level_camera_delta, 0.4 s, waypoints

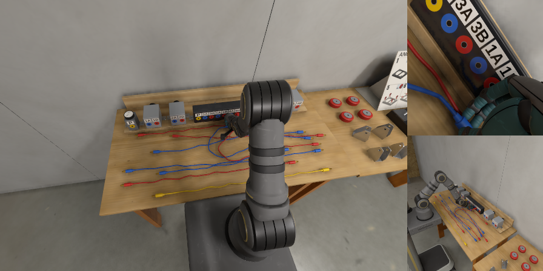R 123 688 542, 6 97 21, -24 -19 95, 7, tips 13 30 104, 20 50 105, 5 49 105. Base. Head -9 55. Camera 1554, 0 82 58, 100 0 0

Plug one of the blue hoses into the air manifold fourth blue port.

R486501483482492495493t501510497i499494498m500494497 B500500500 E500500
